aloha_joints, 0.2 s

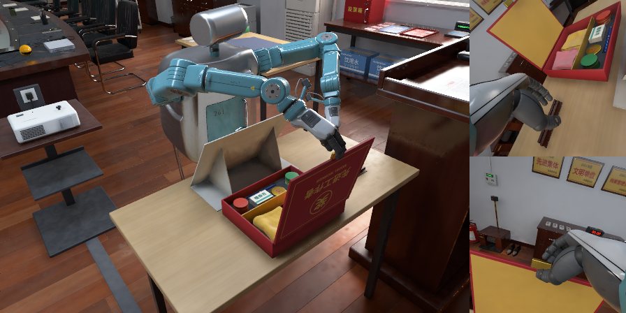R joints 129 14 -125 56 111 -37 60, 739 -83 355, 19 46 -87, 97 -19 11, 25, tips 15 27 125, 21 67 125, 4 67 125. L joints 122 68 -124 122 74 -40 25, 478 247 142, 0 0 -100, -82 58 0, 36, tips 15 -21 124, 21 -72 125, 4 -72 125. Torso joints 259. Base. Camera 1226 -771 854, -68 50 -53, 62 79 -5
[2.125, 1.184, -2.167, 2.125, 1.299, -0.691, 0.440, 0.37, 0.015, -0.021, 0.124, 0.021, -0.072, 0.125, 0.004, -0.072, 0.125, 2.245, 0.248, -2.180, 0.975, 1.944, -0.639, 1.046, 0.26, 0.015, 0.027, 0.125, 0.021, 0.067, 0.125, 0.004, 0.067, 0.125, 0.259, 0.000, 0.000, 0.000]

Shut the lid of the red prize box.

[2.126, 1.184, -2.167, 2.125, 1.299, -0.692, 0.440, 0.37, 0.015, -0.021, 0.124, 0.021, -0.072, 0.125, 0.004, -0.072, 0.125, 2.222, 0.241, -2.175, 0.984, 1.905, -0.618, 1.085, 0.26, 0.015, 0.027, 0.125, 0.021, 0.067, 0.125, 0.004, 0.067, 0.125, 0.259, 0.000, 0.000, 0.000]
